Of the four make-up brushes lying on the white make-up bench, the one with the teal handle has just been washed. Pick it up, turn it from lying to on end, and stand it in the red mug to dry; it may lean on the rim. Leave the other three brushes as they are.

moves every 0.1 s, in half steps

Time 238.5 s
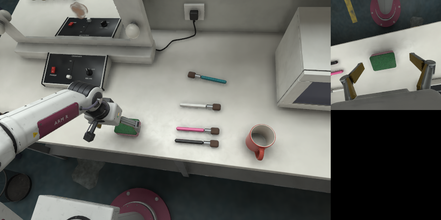C566 R427697317500600500401500515144

R500500500500500500483
R504498504500504500500
R513494511502508498466
R533488522506518497500
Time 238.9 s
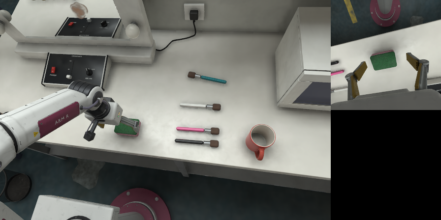C566 R428697318500600500402500517116

R553480538509530495464
R575474554511546493500
R592470566513556490479
R603472573515564490500
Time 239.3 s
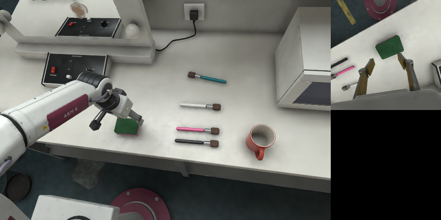C566 R440693326505600506409502541075

R609472576517566492479
R612476578517570492500
R612480580517570492480
R612484580519572492500
